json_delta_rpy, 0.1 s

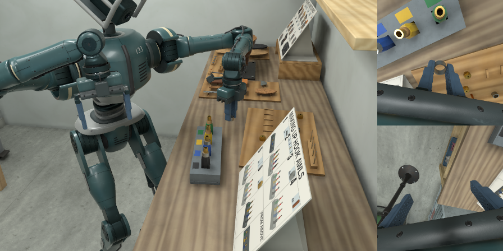R 428 -217 1115, 14 0 -99, 26 97 3, 110. L 399 267 957, 0 1 -100, -17 99 1, 21. Base. Camera 1251 -540 1565, -71 51 -48, 59 80 -2

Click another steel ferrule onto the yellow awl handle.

{"left": {"position": {"x": -2.0, "y": -20.5, "z": 3.6}, "rotation": {"roll": 0.2, "pitch": 0.0, "yaw": 1.0}, "grip": 0.10}}
